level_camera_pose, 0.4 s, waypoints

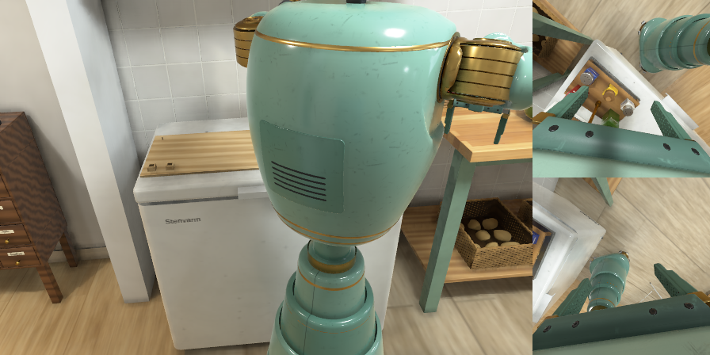R 518 474 952, 0 100 0, 81 0 -58, 110. L 313 498 1131, 1 100 1, -83 1 -56, 110. Base. Camera 673, -2 52 85, 100 4 0
R630618488500600500581500442110 L578624533501600501417501444110 B500500500

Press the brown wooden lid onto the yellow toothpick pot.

R629618488500600500581500442110 L580623519500600500418500443110
